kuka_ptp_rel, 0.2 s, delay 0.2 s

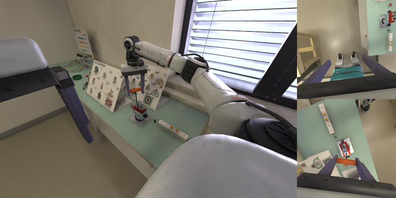R joints 92 53 -77 64 -95 103 -140, 542 -446 199, 0 0 -100, 50 87 0, 71. L joints 124 9 -80 96 -54 100 -87, 304 -25 363, 0 0 -100, 0 -100 0, 128. Torso joints 406. Base. Head -50 35. Camera 126 -68 542, 53 -63 -57, -77 -64 0

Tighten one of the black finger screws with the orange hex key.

R: PTP_REL {A1 0.00, A2 -0.05, A3 -0.02, A4 -0.08, A5 -0.01, A6 -0.01, A7 -0.03}
R: GRIP(61.2)
